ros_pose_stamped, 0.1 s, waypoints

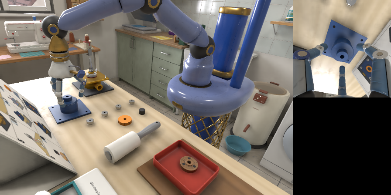R 623 -194 65, 0 0 -100, 99 -13 0, 84, tips 0 -50 146, 43 25 147, -43 25 147. Base. Camera 801 448 410, -60 -64 -48, -75 65 6
pose: {position: {x: 0.6231, y: -0.1943, z: 0.0652}, orientation: {x: 0.752, y: 0.660, z: -0.002, w: 0.000}}
gripper: {position: 0.0836}
thumb: {thumb_x: 0.0000, thumb_y: -0.0501, thumb_z: 0.1464}
index: {index_x: 0.0428, index_y: 0.0249, index_z: 0.1467}
middle: {middle_x: -0.0429, middle_y: 0.0251, middle_z: 0.1467}
base: {forward: 0.0000, left: 0.0000, turn_left: 0.000}

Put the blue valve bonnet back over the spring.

pose: {position: {x: 0.6232, y: -0.1937, z: 0.0426}, orientation: {x: 0.747, y: 0.665, z: 0.002, w: -0.001}}
gripper: {position: 0.0839}
thumb: {thumb_x: 0.0000, thumb_y: -0.0503, thumb_z: 0.1464}
index: {index_x: 0.0431, index_y: 0.0251, index_z: 0.1467}
middle: {middle_x: -0.0431, middle_y: 0.0254, middle_z: 0.1467}
base: {forward: 0.0000, left: -0.0007, turn_left: 0.000}
